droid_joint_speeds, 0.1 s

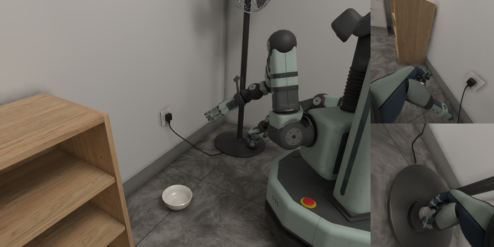R joints 88 -17 26 42 8 -11 -46, 623 84 57, 9 -7 -99, 68 74 1, 23, tips 11 23 104, 17 58 106, 3 58 106, -10 51 102. L joints 169 3 14 142 65 -9 143, 388 389 408, 76 42 -51, 57 -79 21, 81, tips 13 10 103, 18 -89 104, 3 -89 105, -11 -90 102. Torso joints 5. Camera -651 657 878, 89 -11 -45, -15 -99 -4

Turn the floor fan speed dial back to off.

[0.00, 0.02, -0.24, -0.06, -0.40, -0.22, -0.46, 0.90, 0.000, 0.000, 0.000, 0.000, 0.000, 0.000, 0.000, 0.000, 0.000, 0.000, 0.000, 0.000, 0.00, 0.00, 0.00, 0.00, 0.00, 0.00, 0.00, 0.00, 0.000, 0.000, 0.000, 0.000, 0.000, 0.000, 0.000, 0.000, 0.000, 0.000, 0.000, 0.000, 0.000]
